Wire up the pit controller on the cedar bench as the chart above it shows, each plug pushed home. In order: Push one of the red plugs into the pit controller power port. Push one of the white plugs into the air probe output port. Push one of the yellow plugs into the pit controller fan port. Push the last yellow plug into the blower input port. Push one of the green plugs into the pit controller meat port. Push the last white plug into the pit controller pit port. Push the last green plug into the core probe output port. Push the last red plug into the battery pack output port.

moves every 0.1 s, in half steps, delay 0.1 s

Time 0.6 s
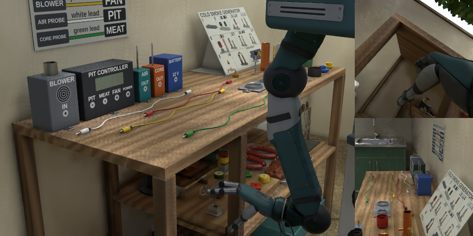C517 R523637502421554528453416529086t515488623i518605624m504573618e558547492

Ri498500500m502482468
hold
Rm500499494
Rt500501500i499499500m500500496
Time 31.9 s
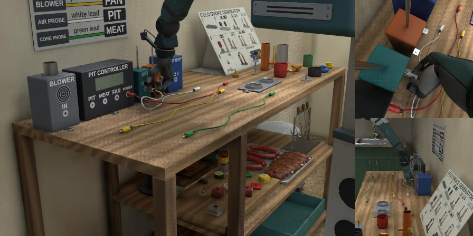C517 R473582603442578475556560557001t518534606i518556608m507545562e528460551

Rt502515490i503484490
R499500503t502516489i503483489
R497500503
R494498506
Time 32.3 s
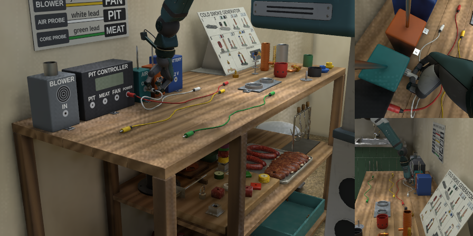C517 R473582603442578475556560557001t518534606i519556608m507545562e528460551

R492498507
R490498507
R489498506
R487498506
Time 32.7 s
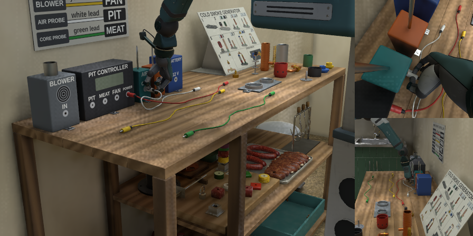C517 R472582604442578475556560557001t518535606i520556608m507545562e528461551

R486496509
R487494511i502483490
R489496512
R489498512
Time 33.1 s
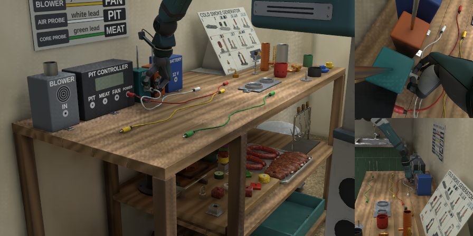C517 R471582604442578475557560556000t517535606i520556608m507545562e528462551

R490500509
R488500508
hold
R485496507
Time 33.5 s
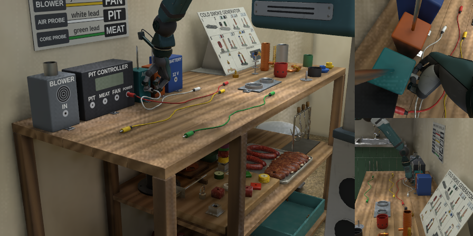C517 R471582605442578475556560557000t516535606i519556608m507545562e528463551

hold
Rt503515491i503482488
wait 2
R492498502t504511494i503486491
R496500501t502504498i501495497
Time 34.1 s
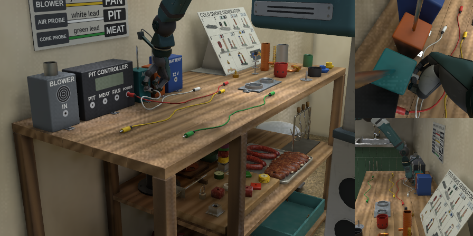C517 R470582605442578475557560556000t515536605i519556608m507545562e528463551

R498500501t500499500i500501500
R500498500t500496501i500503500
R506492500500500500500t500494501i500504500
R518482503500502500500t500490501i499511499m500499505
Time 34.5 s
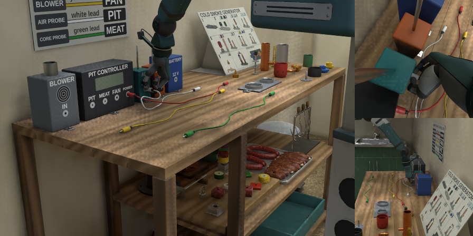C517 R470582605442578475556560557004t515533606i518560609m507545562e528462551

R534462500500504500500t501494501i499511499m500498507
R549446497500504500500t501497500i499506499m500499509
R563440499506494500500t502500500i499500500
R571446505511478501500i500498500m500500505
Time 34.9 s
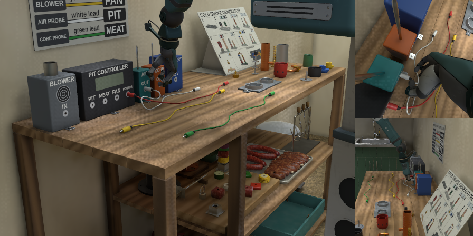C517 R478573605441578477557560556015t516526607i517570608m507543570e530452552

R564466515518460498500
R556484524524450497500i500499500
R551494528527446493500
R549496528529444491500
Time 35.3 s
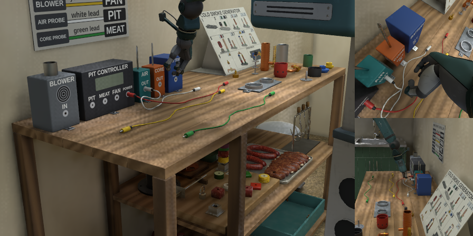C517 R491567608450582473538549578014t517526606i517568608m507543574e538441553

R548496527528444489500
R546498527529446486500
R546500525531448484500
R548500525532448483500
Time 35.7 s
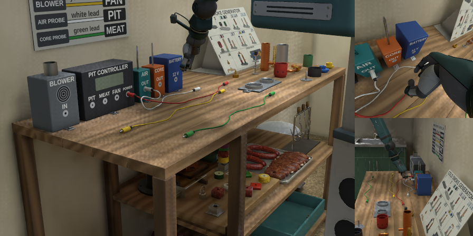C517 R502567614468591475507529595014t517526606i517568608m507543574e543438556

R549502522531450480500
R547504521531450478500
R545506521533452477500
R545508521534452474500
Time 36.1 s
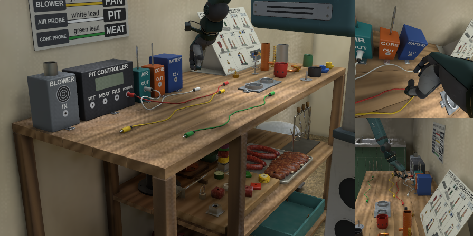C517 R512567619489599489474508596014t517526606i517568608m507543574e548438558

R544512520533454473500
R544516520533456471500
R546518519534456468500
R546516519534458468500
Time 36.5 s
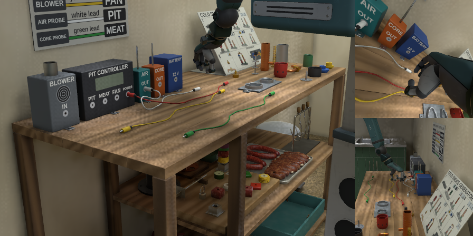C517 R522570624509599512445495583014t517526606i517568608m507543574e551439560

R543516518532464469500
R538516515528468470500
R532512515523474474500
R527510512517480480500
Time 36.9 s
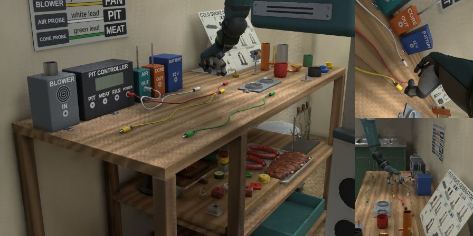C517 R530573628524590537424494565014t517526606i517568608m507543574e554443562

R518508509513488488500
R510506505508492491500
hold
hold
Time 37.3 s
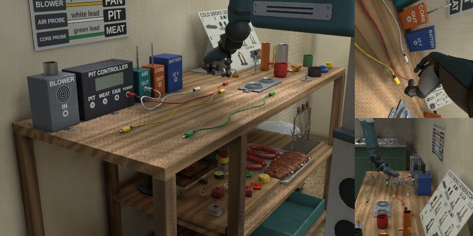C517 R534574630528584546418496558014t517526606i517568608m507543574e555446564

R502500499
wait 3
R503512503
R506526506500502500500
R511546509
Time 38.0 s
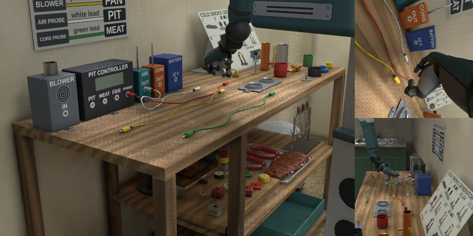C517 R534574630529584546418496558014t517526606i517568608m507543574e555447564

R514558510502504499500
R513558508
R508550504
R504536501
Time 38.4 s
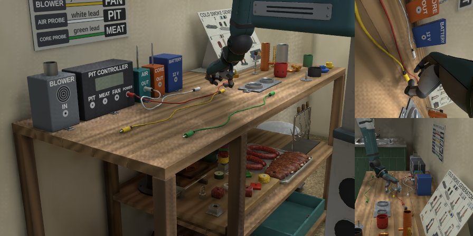C517 R537584632529584546419496559014t517526606i517568608m507543574e556457567

R502524499
hold
R498504501
hold
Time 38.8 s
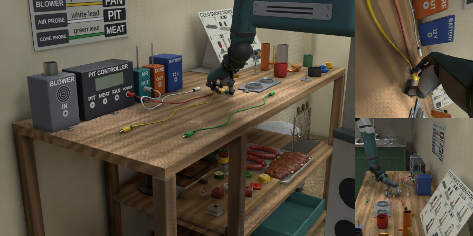C517 R537591632530584546420496559014t517526606i517567607m507543574e556462567

hold
Rt500505500i500496501
hold
Ri500495500
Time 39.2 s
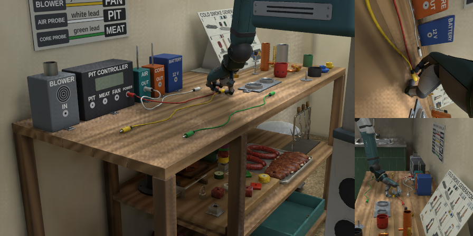C517 R537591633530584546420496559011t517528606i517566608m507543574e556462567

Ri501495500
Rt500502500i500499500
hold
Rt501499499i501497498
Rt501505497i502491496m500500498
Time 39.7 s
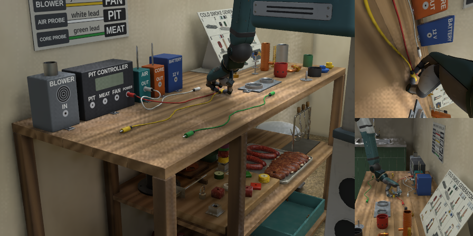C517 R537591633529584546420495559006t517532606i518564608m507543574e556462567

Rt500503500i500495500m500501500
Ri500496501
Rt500498501i500500501
Rt501506497i501493497m500500499
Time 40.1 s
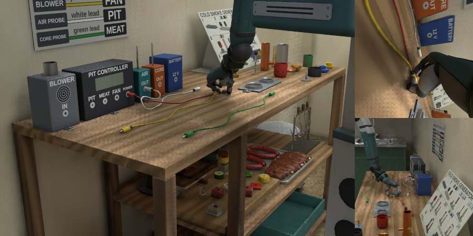C517 R537591633529584546420496559002t518535606i518560607m507544573e556462567

Rt502513493i503487493m500500497
Rt502516491i503484491
Rt502516491m500500497
Rm500500497
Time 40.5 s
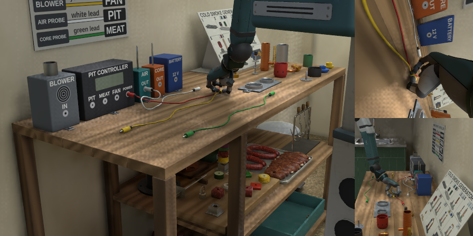C517 R537590633529584546420495559001t518536605i521559607m507544571e556462567

Rt502516490i501484491m500500497
Rt502517490m500500497
hold
Rm500500497
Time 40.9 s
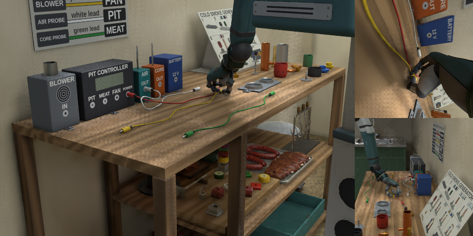C517 R537590633529584546420495559001t517536606i520559607m507544568e556462567

hold
Ri502483490m500500497
hold
hold
Rm500501499
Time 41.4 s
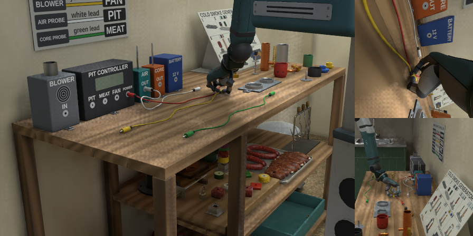C517 R537590633529584546420496559001t517536606i519559607m507544564e556462567

hold
hold
R504496499
R503482497
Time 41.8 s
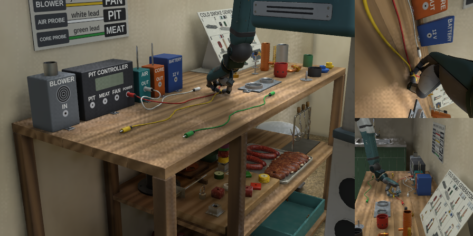C517 R537590632529584546420496559001t517536606i519559607m507545563e556462567

R496462493499498498500
R482446483498492494500
R459450463496480487500
R441462445494470481500
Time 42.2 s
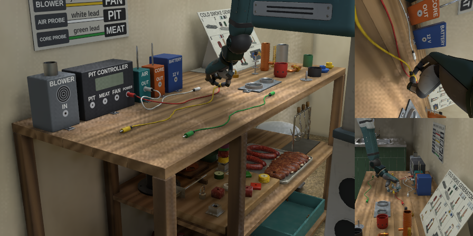C517 R535582630530583547417498556001t517535607i519559608m507545563e555455566

R426472433493464477500
R422474428495460477500
R419480425495458477500
R419484425495458477500
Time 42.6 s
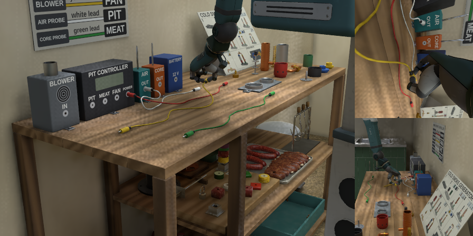C517 R520576616530580551406515532001t517535607i519559608m507545563e546445560

R419490425495456477500
R421492422497456478500
R422498420497454478500
R422498420497454478500
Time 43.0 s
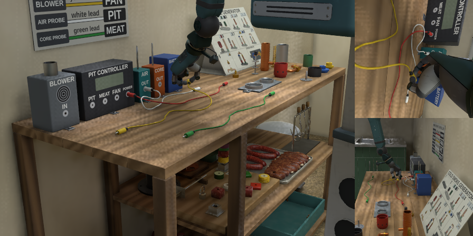C517 R504574601526577558405531502001t517535607i519558608m507545563e536440551

R420500421497454478500
R418502421498454480500
R420502421498454480500
R422504420500452479500
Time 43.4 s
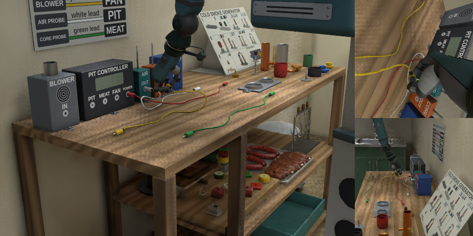C517 R489574588519574564414544474001t517535607i519558608m507545563e526438542

R423506422500452479500
R421510429500454481500
R420516454499460484500
R425524482499468484500
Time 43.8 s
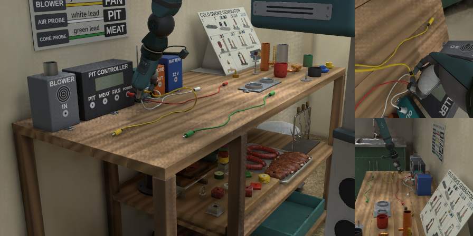C517 R471576572505572569438556446001t517535607i519558608m507545563e517440532

R437526506500478487500
R452522515499486492500
R467516515501492496500
R480508511499496498500
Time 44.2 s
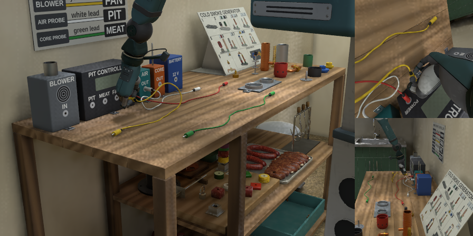C517 R459580573502573569451561437001t517535607i519558608m507545563e512450530

R491504505
hold
hold
hold
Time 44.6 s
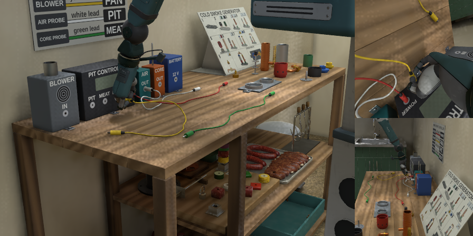C517 R457581574501573569452561437001t517535607i519558608m507545563e512453530

hold
hold
R497498503503498501500
R492498507504496505500
R488498508506494506500
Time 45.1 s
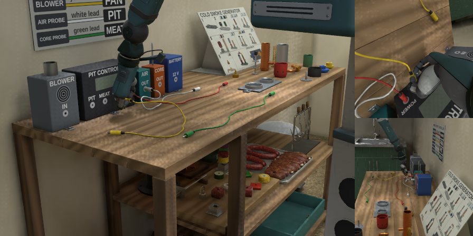C517 R457581574500572570452561437001t517535607i519558608m507545563e512453530

R488498508506494506500
R490498507506494506500
R492498507506496506500
hold
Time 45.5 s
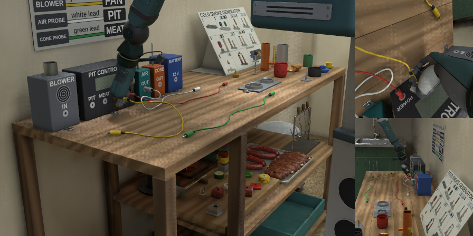C517 R454581576494569573452562438001t517535607i519558608m507545563e512454531

R496498501503498501500
hold
hold
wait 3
R501502502497502497500
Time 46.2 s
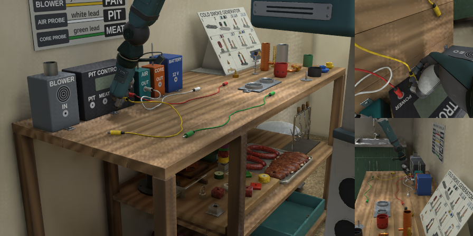C517 R453580577492567573452562438001t517535607i519558608m507545563e512454530

R501504504496502493500
R499502504496502495500
R497500505
R495498504
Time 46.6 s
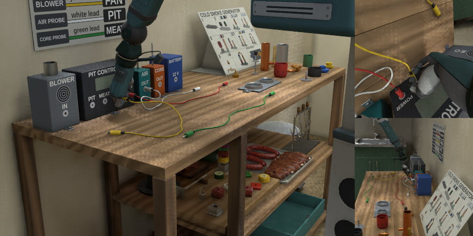C517 R453581577495569572453562437001t517535607i519558608m507545563e512455531

R493498504
R493500504
R495500504
hold
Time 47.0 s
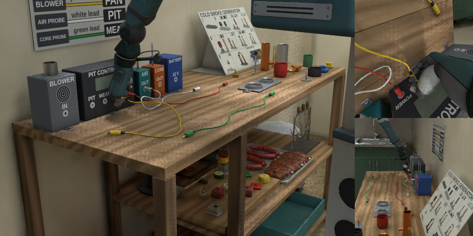C517 R452581578496569572453562437001t518535607i519558607m507545563e512456531

hold
Rt502513493i502489494
hold
Rt499500503i499499503m499499511
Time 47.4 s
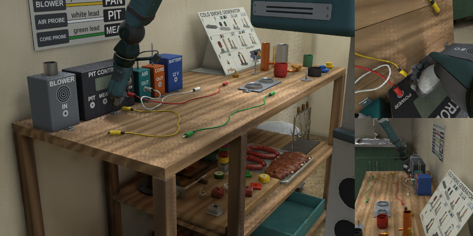C517 R452581578495569572453562437000t518542604i520552605m507545563e512456531

Rt500501502
R502500499t501504498i501496499m500499508
R509500495t502513492i502488493m500500499
R519498488t503518487i504484488
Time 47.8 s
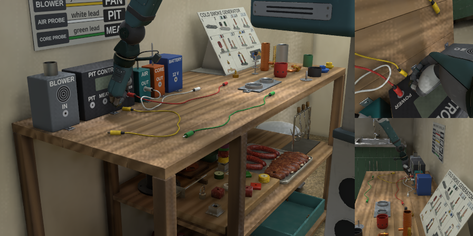C517 R452581578495569572453562437000t517541606i519552608m506543573e512456531

R532492475t503517488i503485489m500500497
R542484466500498500500t503517488i503485489m500500497
R544480467m500500497
R540478473m500500497
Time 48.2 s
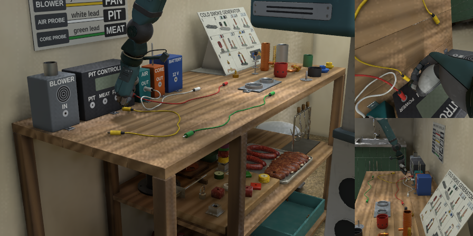C517 R459579573495569572454562437000t517542606i519551607m506543569e512450530

R529482480m500500497
R519488488m500500497
R509494495499500498500m500500497
Rm500501498
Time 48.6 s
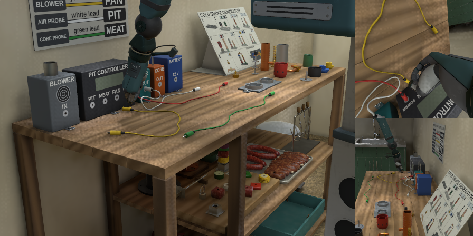C517 R464576569495569572454562437000t517542606i519551607m506544565e514443529

hold
Rm500501499
Rt503517489i503485490
R503498501499506503500t503507503i500495505m500500502
R506498500495516504500t501478519i496526520m500500504
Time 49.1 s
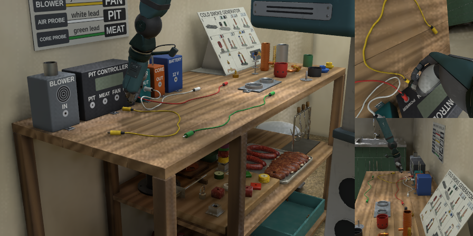C517 R464575569495570572454562436000t517542606i519551607m506545563e514443529

R513494500492530507500t493452517i495551516m500498507
R520492502488542510500t498450510i497548508m500499509
R526492502486552515500
R528492504484556516500t502485497i501511498
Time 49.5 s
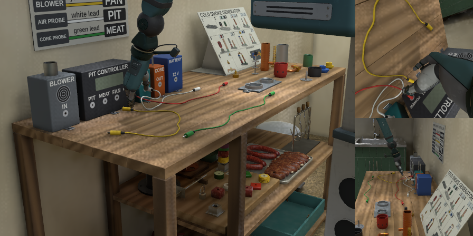C517 R467575569505573568440556444051t513503626i515595626m506543570e515441529

R530492503482558516500
R529492505482558516500m500500501
R531492505483558518500
R533494504483558518500
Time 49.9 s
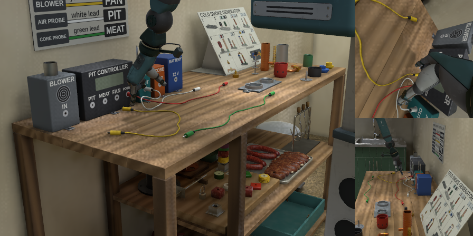C517 R474573569521582553415542468070t515488623i515604624m506543574e518438531

R531496505483558518500
R530502507484554516500
R530508507484552516500
R527510506485550518500
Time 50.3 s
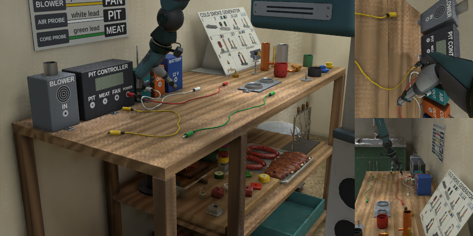C517 R480573569528590532404529502071t515488623i516604624m506543574e521435534

R528514504487550517500
R529516505487550517500
R531516505485550518500
R529514505485548518500
